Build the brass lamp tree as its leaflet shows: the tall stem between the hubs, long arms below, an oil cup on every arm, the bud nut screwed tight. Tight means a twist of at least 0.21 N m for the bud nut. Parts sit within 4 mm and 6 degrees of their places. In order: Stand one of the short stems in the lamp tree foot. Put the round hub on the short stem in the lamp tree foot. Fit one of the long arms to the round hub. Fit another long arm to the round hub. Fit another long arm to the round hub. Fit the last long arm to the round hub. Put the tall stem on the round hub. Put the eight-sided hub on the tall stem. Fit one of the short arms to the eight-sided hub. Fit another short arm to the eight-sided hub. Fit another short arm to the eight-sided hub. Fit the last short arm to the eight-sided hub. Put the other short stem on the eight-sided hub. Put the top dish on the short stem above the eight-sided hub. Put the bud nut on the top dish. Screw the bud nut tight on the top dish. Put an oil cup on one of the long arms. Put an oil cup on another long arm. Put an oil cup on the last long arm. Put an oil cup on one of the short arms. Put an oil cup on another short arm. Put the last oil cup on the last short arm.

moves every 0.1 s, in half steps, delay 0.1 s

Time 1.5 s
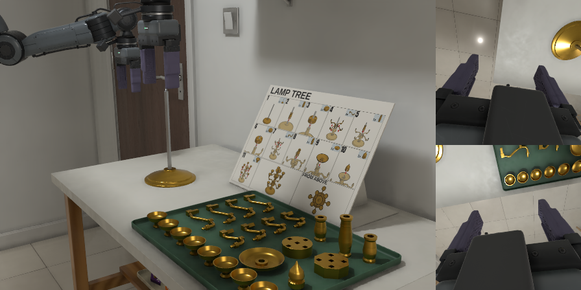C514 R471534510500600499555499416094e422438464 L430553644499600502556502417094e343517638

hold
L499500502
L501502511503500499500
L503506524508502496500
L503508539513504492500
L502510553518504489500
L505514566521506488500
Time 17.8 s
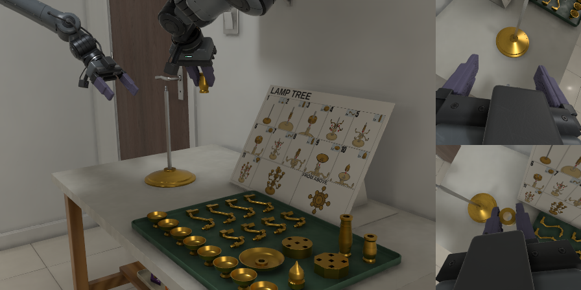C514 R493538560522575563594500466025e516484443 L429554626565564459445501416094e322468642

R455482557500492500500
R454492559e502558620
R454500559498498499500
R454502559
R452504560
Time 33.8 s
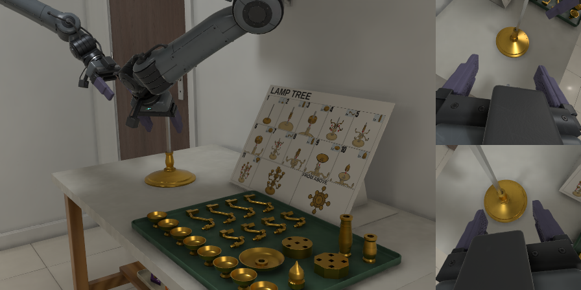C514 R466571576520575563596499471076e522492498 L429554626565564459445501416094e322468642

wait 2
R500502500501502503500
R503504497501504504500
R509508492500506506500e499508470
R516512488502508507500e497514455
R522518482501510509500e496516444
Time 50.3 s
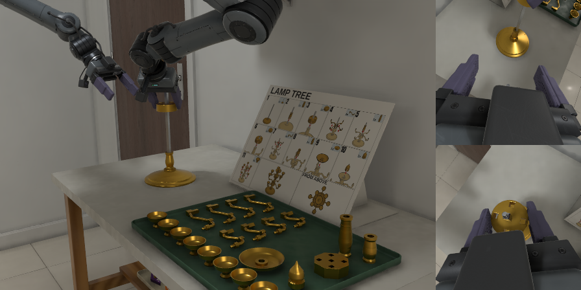C514 R467559596515574565598499479058e518497497 L429554626565564459445501416094e322468642

R501510498
R501510498
R500508500
R498510499
R499510497
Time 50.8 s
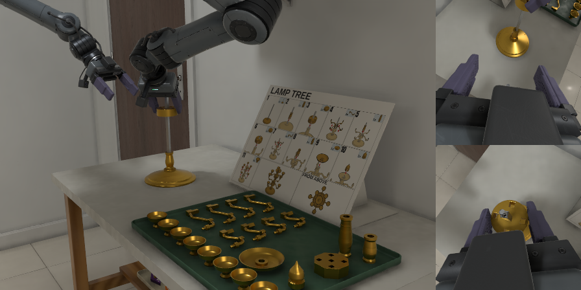C514 R467562596515574565598499479058e518497497 L429554626565564459445501416094e322468642

R501510498
R501510498
R501508498
R499508497
R498510499
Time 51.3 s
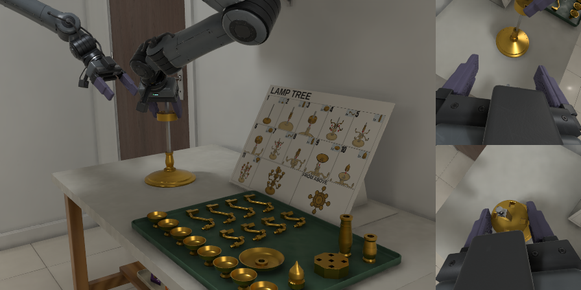C514 R467565596515574565598499479058e518497498 L429554626565564459445501416094e322468642

R500510500
R501510498
R501508498
R498508499e500498506
R498508499
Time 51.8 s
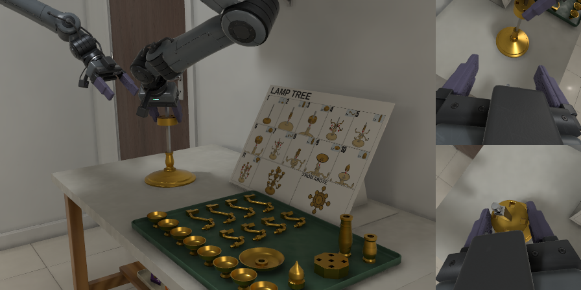C514 R467569596515574565598499479058e517498499 L429554626565564459445501416094e322468642

R500510500
R501510498
R501508498
R498508499
R498508499
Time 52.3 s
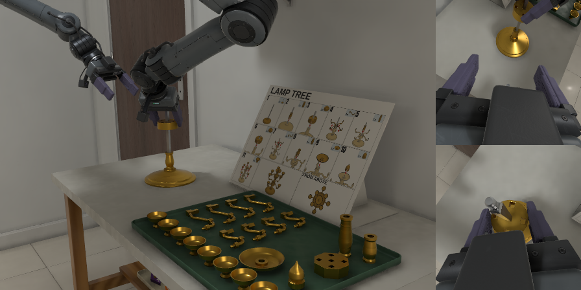C514 R467572596515574565598499479058e517498500 L429554626565564459445501416094e322468642

R501508498
R501510498
R499510497
R498510499
R498510499
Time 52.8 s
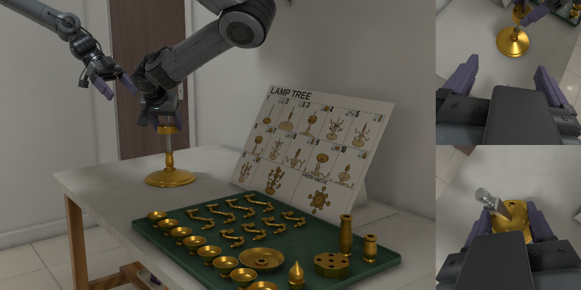C514 R467574596515574565598499479058e516499500 L429554626565564459445501416094e322468642

R499508497
R499508497
R499510497e498500506
R498510499
R499510497
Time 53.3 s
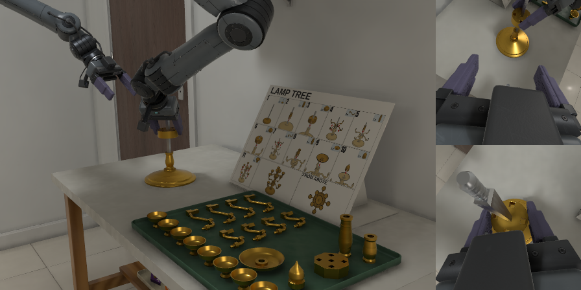C514 R467578596515574565598499479058e515500501 L429554626565564459445501416094e322468642

R499508497
R499508497
R499510497
R499510497
R499510497
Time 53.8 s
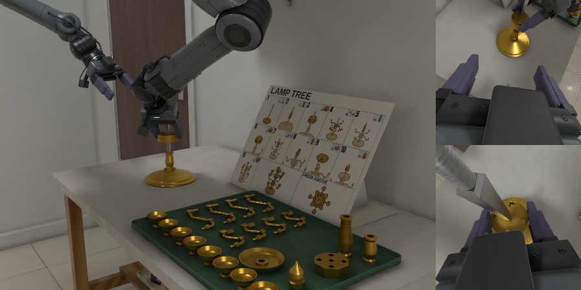C514 R467581596515574565598499479058e514501501 L429554626565564459445501416094e322468642

R499510497
R499510497
R499510497
R499510497
R499510497
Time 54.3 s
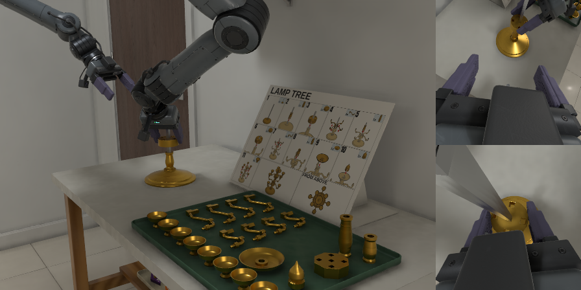C514 R467584596515574565598499479058e513502502 L429554626565564459445501416094e322468642

R499510497
R499510497e498500506
R499508497
R499508497
R499506497
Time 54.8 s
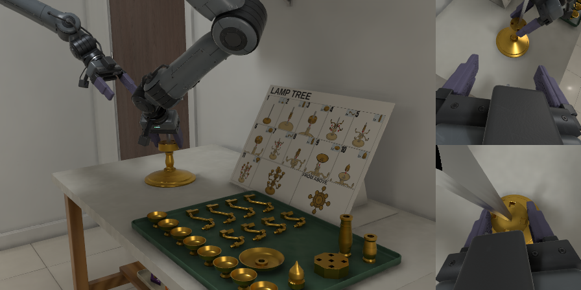C514 R467587596515574565598499479058e512502503 L429554626565564459445501416094e322468642

R499504497
R499504497
hold
R499500497
R499502497
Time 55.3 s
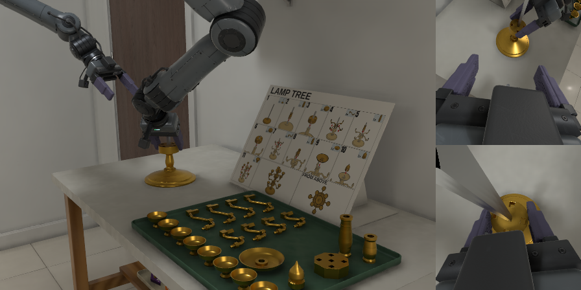C514 R467589596515574565598499479058e512503503 L429554626565564459445501416094e322468642

hold
R498502499
R498502499
R498504499
R498506499
R498498499
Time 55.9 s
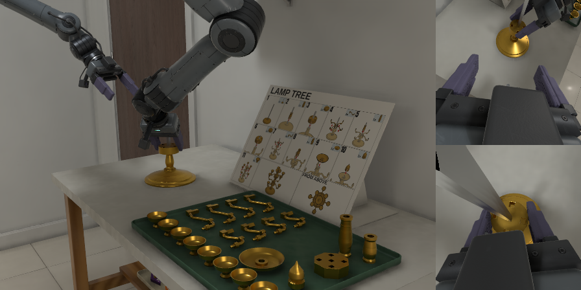C514 R467589596515574565598499479058e511503503 L429554626565564459445501416094e322468642

hold
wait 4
R498500499500500500518
hold
hold
hold
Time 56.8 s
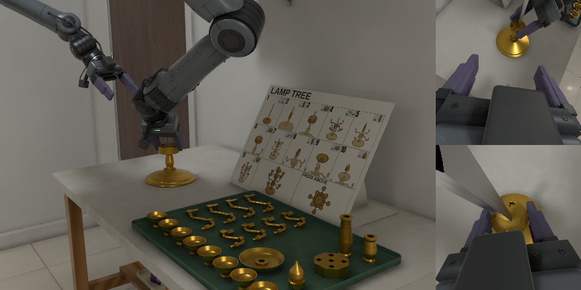C514 R466589596515574565598499479061e511503503 L429554626565564459445501416094e322468642

hold
hold
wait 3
R501498496 L498500499500498500500
R499494489 L497504497501492503500
R496488480 L496506492501486504500
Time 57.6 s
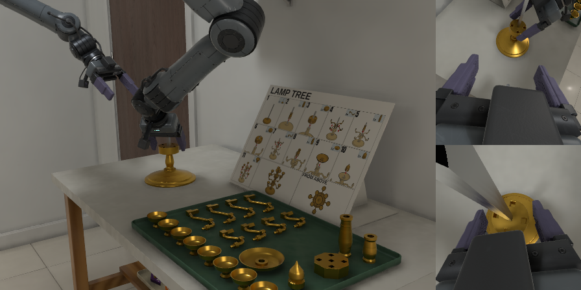C514 R466589596515574565598499479076e512503502 L429554626565565460446501416094e322468642

R495482469 L495506490502480507500
R493478462 L492508487502474507500
R492476458 L490510484502472507500
R493476456500500500497 L490510484504472508500
R495478456499498502507e518482483 L492510485504470508500
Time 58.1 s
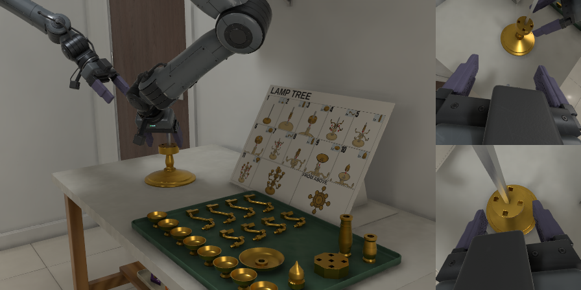C514 R464583586515574565598499479076e516500496 L427556623568570476466500406094e318465640

R496480459497496501490 L490510484501470509500
R500484458494490498500 L490510484501470509500
R504490455492482500481 L490510484501470509496
R510494455489478501500 L497510476498472508500
R514496454487476500470 L507510471494474506488
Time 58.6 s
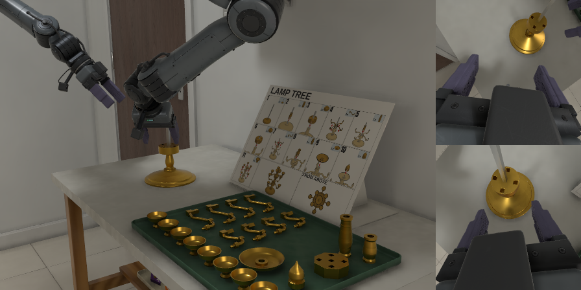C514 R464579575509577563599499487073e521495490 L424559619566575495492500400094e316465638

R514494454487474500500e528456469 L515508467491474508500
R513494452487474500487 L521508460487474507484
R512496454487476500500 L526508458484474505500
R512496455487478500495 L524508457484474505492
R511496466489482501500 L523508459486474506500
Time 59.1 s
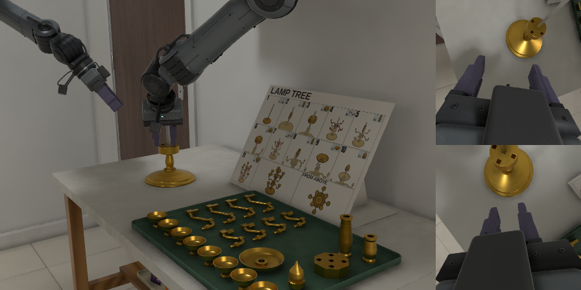C514 R468577561494585553599499513027e529482479 L429561608561579504521489403068e320480636

R506498473493486502500e511474493 L526508458484476505491
R503500484496490501500 L526508456484476503500
L526508458484474503492
R501500498 L524508457484474505500
L524508457484474505492
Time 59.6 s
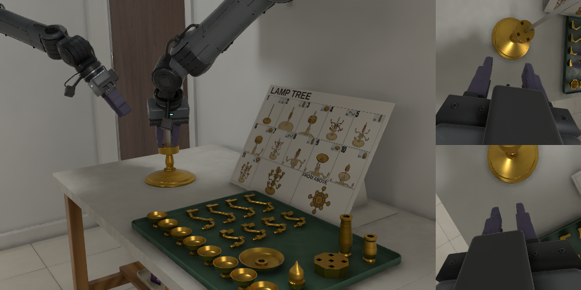C514 R469577556489587548597500523027e530478478 L436564596556583505545476414049e328495630

L526508456484474505500e536550478
L526508456484476505492
L526508458486476506500
L523508459486476506496
L519506466488482505500
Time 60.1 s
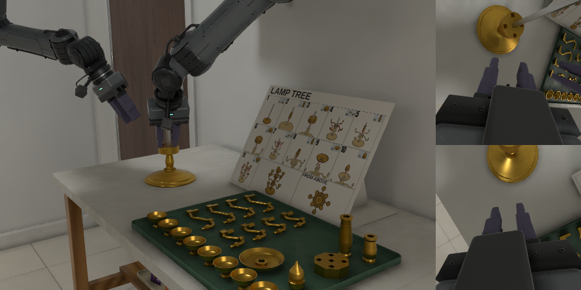C514 R469577556489587548597500523027e530478478 L443566584550587506565467432029e337508622

L513504477491486501500
L508502488496492501500
L502500494497498501500
L501500498
hold
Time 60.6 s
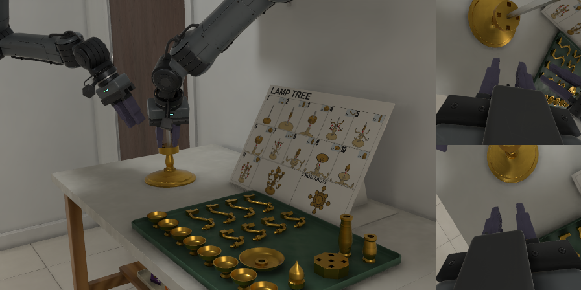C514 R469577556489587548597500523027e530478478 L446567579547588505572464440029e339512618

hold
hold
R500496500 L500496500e503492505
R500484500e500484500 L500482500e503480505
R500468500e500468500 L500466500e499468502
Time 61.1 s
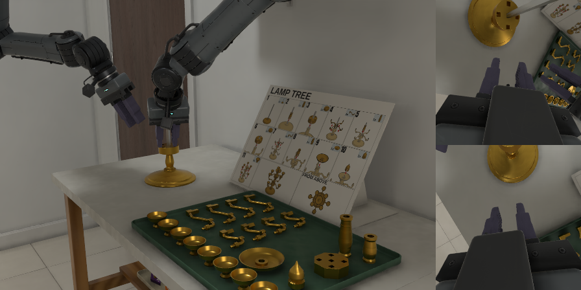C514 R469575556489587548597500523027e530477478 L446565579548588504572464440029e339510619

R500454500e501458498 L500454500e499462497
R500450500e501456496 L500452500e499462496
R500456500e501458498 L500456500e499462497
R500460500e500460500 L500460500e500460500
R499460502e499460502 L499462502e500460500
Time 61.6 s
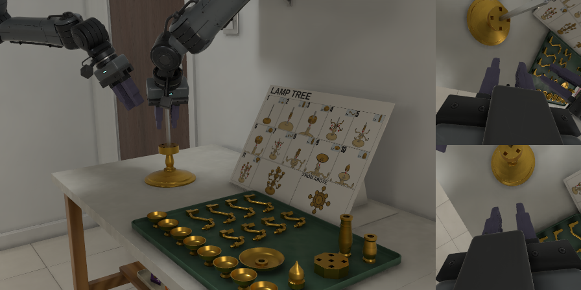C514 R469564556489587548597500522027e530467478 L446554579548588504572464440029e339501618

R499468502e499464504 L501468503e501458503
R500484500e497476503 L500484500e503468505
L500496500
hold
hold
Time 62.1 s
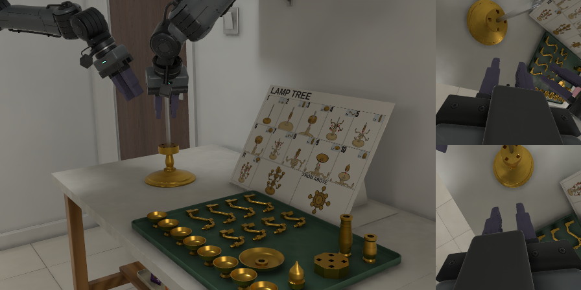C514 R469558556489587548597500523027e530460478 L446548579547588504572464440029e339493619

hold
hold
R498500499500498500500
R497504497499492496500
R496512492497480489500e496510501
R495518488493468483500e492518498
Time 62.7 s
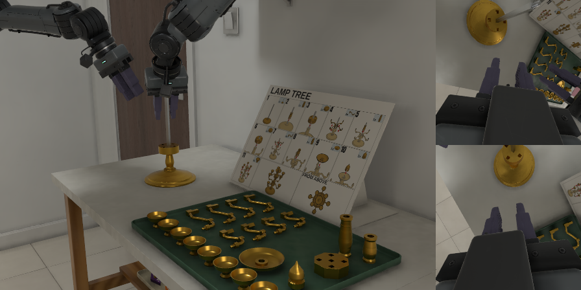C514 R469559555489588547596497528027e530460479 L446548579547588504572464440029e339493619

R493524481492458479500e490524499
R492528479491448474500e487528500
R493530475488440471500e483532501
R496530472487432469500e481534500
R500530466486426471500e480536498
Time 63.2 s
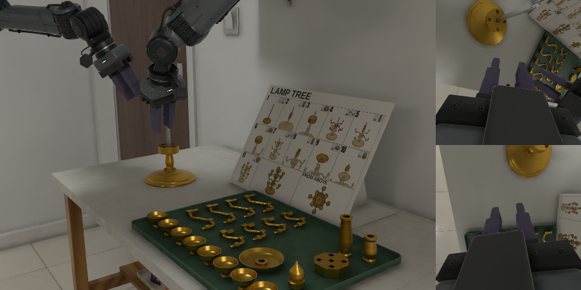C514 R467566550491594533569482570027e527467478 L446548579547588504572464440029e339493619

R501528463486424472500e478536497
R503526463485422474500e476536497
R505524464484424478500e474536496
R507518463483428482500e475534494
R507514464483434486500e476530495
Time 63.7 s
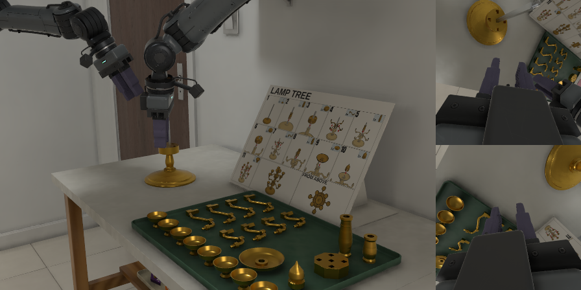C514 R467573540496599514499486599027e521476477 L446548579547588504572464440029e339493619

R508512469487442490500e478526495
R508510473488452492500e483522495
R507506479489464495500e485516495
R504504487492476498500
hold
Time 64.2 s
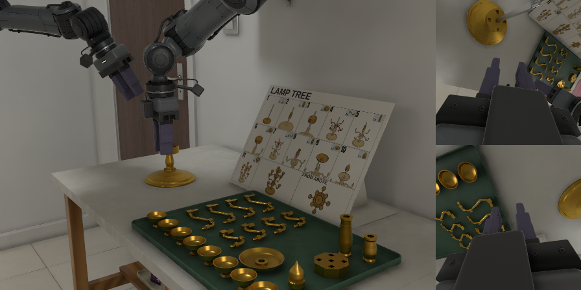C514 R468576533500600501452499588027e515483475 L446548579547588504572464440029e339493619

R501500498500498500500
hold
hold
hold
B499497501
B498487503
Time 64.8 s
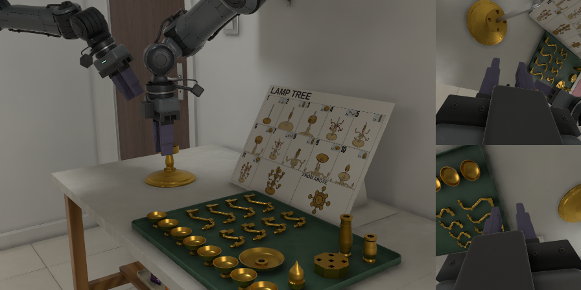C514 R468576532500600501451499587027e515483475 L446548579547588504572464440029e339493618

B496473506
B493460509
B492450512
B491445513
B491445513
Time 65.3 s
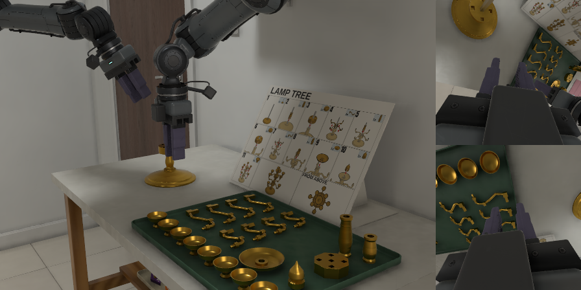C514 R477576520500600501449499586027e526483465 L454548567547588506573464442029e346493603

B492449512
B493458511
B495470508
B497484504
hold
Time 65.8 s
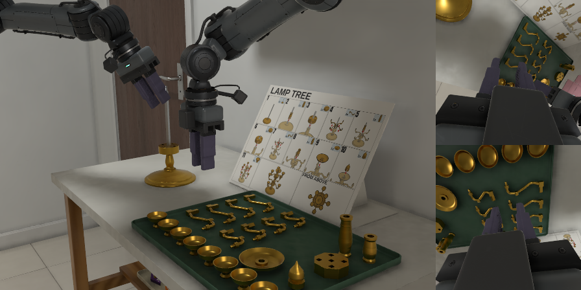C514 R492576501500600501445499584027e543483448 L467548547547588508576464445029e358493579

hold
hold
hold
hold
hold
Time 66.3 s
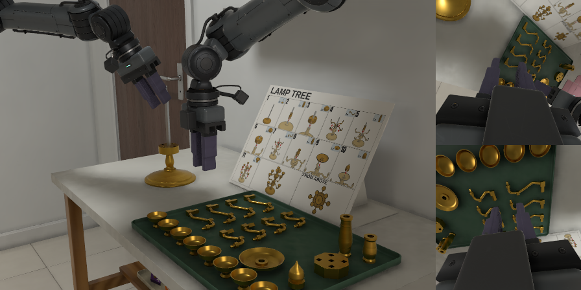C514 R492576501500600501445499584027e544483448 L467548547547588508576464445029e358493578

R500502500
R500506500
R500518500
R500532500
R500548500
R499558502
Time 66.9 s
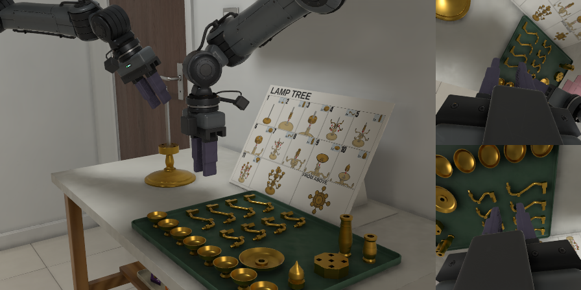C514 R493582501500600501445499584027e542485448 L467548546547588508576464445029e358493578

R499564502
R500566500
R501564498
R500558500
R500544500
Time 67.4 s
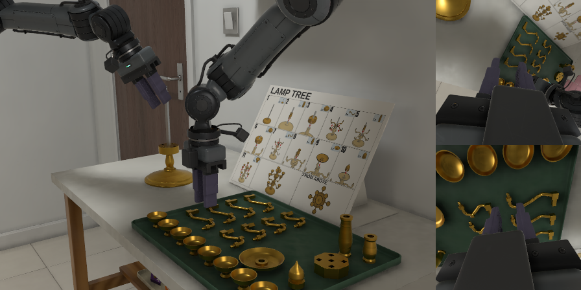C514 R493600501500600501445499584027e537490450 L467548546547588508576464445029e358493578

R500534500
R500526500
R500520500
R500518500
R500516500
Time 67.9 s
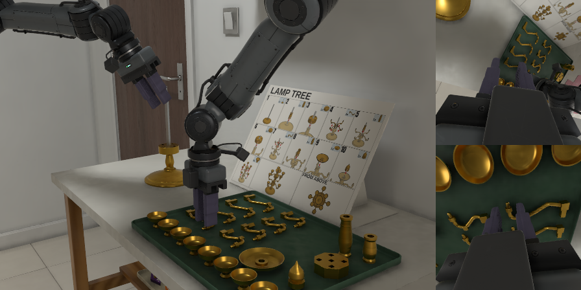C514 R493608501500600501445499584027e535492452 L467548546547588508576464445029e358493578

R500514500
R500510500
R500506500
hold
hold
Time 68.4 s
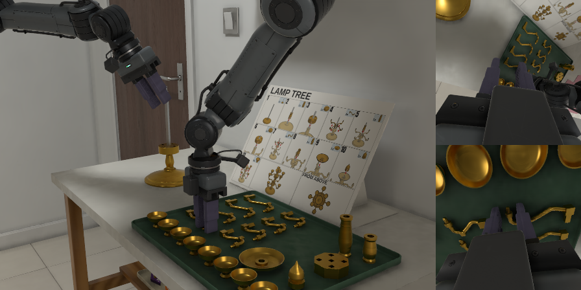C514 R493611501500600501445499584027e533493453 L467548546547588508576464445029e358493578

hold
R500500500500500500473
hold
hold
hold
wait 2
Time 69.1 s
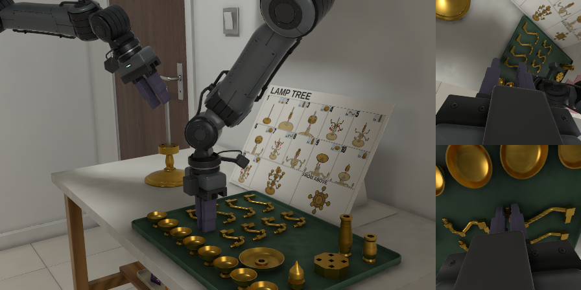C514 R493611501500600501445499584011e533493453 L467548546547588508576464445029e358493578

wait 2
R500498500
R500494500
R500484500
R500474500
R500464500
R502456501
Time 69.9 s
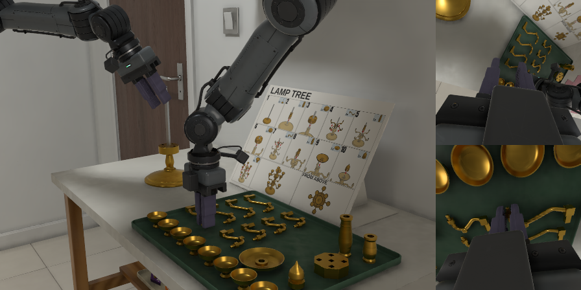C514 R492607501500600501445499584011e535491451 L467548546547588508576464445029e358493578

R500460500
R500470500
R498482499
hold
R500498500
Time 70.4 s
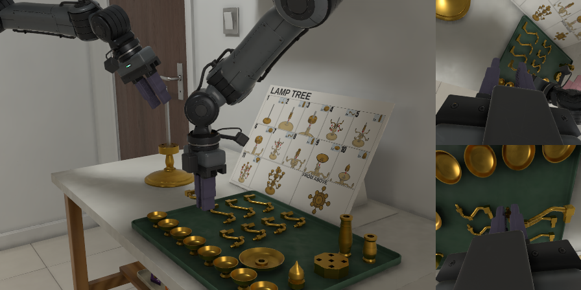C514 R492599501500600501445499583011e538489449 L467548546547588508576464445029e358493578

hold
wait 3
R499498502501502503500
R496494505500506506500
R492488506501508511500
R487482508502512515500
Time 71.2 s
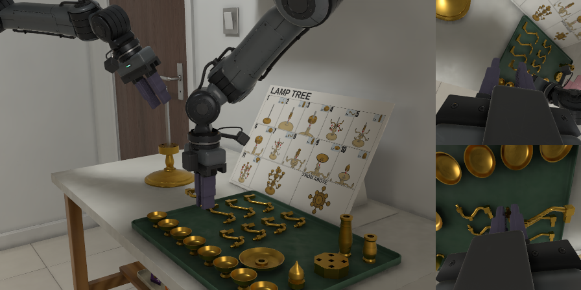C514 R492598502498600501447498585011e538489449 L467548546547588508576464445029e358493578

R484478510500518519500
R483476514499520523500
R483476514501518525500
R483476514501518523500
R483474516501520523500
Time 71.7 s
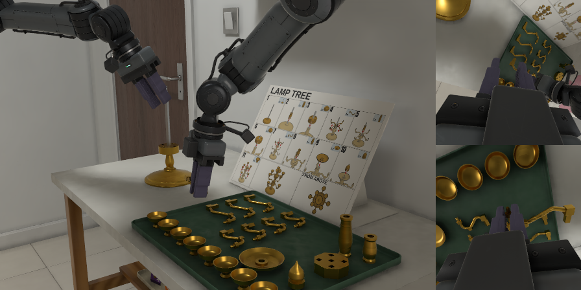C514 R488592505479598504462489592011e539487445 L467548547547588508576464445029e358493578

R483474516501520523500
R485474514501520523500
R483474514501520523500
R483472516501520523500
R485472516501518523500
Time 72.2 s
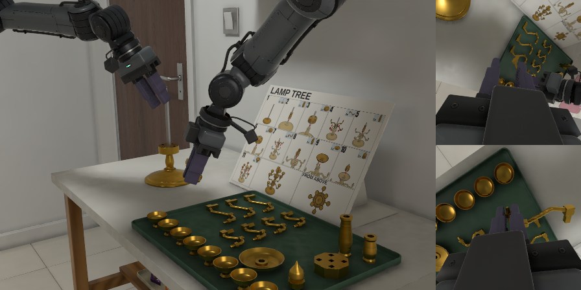C514 R483584509460591510484482597011e540485441 L467548546547588508576464445029e358493578

R485474516501518523500
R485474516501520523500
R485474514501520523500
R485474516501520523500
R485472516501520523500
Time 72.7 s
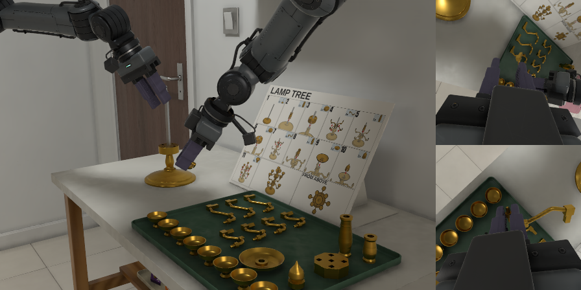C514 R479576514442578521509480598011e540485436 L467548546547588508576464445029e358493578

R486472517501520523500
R486472517501518523500e500496487
R485472516501518523500
R486472517501520523500
R485472514501520523500
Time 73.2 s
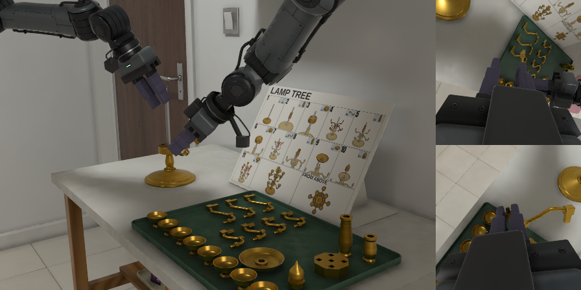C514 R475568519431564534531484594011e539484431 L467548546547588508576464445029e358493578

R487472515501520523500
R489472515501520523500
R487472515501520523500
R486474517501518523500
R484476518500518521500
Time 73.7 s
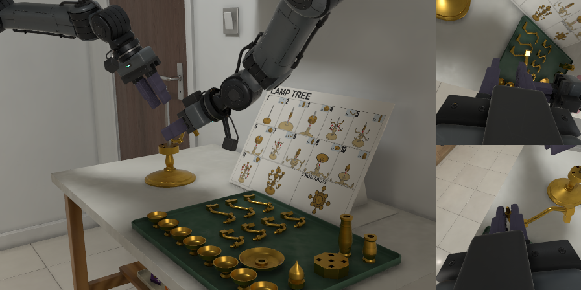C514 R472561523426549547550492586011e536485427 L467548546547588508576464445029e358493578

R481484521501514517500
R474494523501510511500
R471506527500506506500
R466512527
R470512522
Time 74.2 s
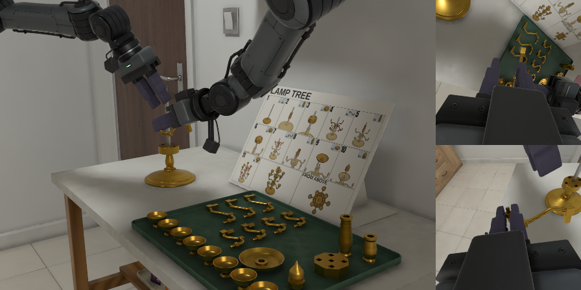C514 R465559529426538555560500580011e530491428 L467548546547588508576464445029e358493578

R478510516
R489508509
R495504503
hold
hold
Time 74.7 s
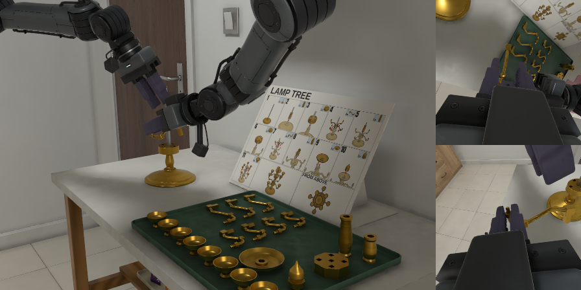C514 R460561533426538555560500580011e528493431 L467548546547588508576464445029e358493578

hold
hold
L502502501
L506510502
L508516502
L511524504
